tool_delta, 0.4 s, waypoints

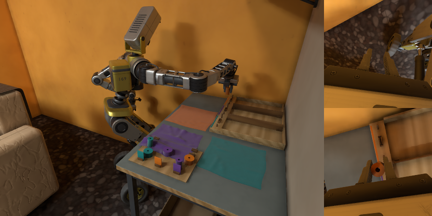R 420 459 1195, 21 89 39, 88 0 -48, 27. L -280 811 1538, -13 99 10, 45 15 -88, 30. Base. Camera 1321, 0 44 90, 100 1 0

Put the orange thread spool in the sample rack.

R599516578499500500494 L500500500 B500500500
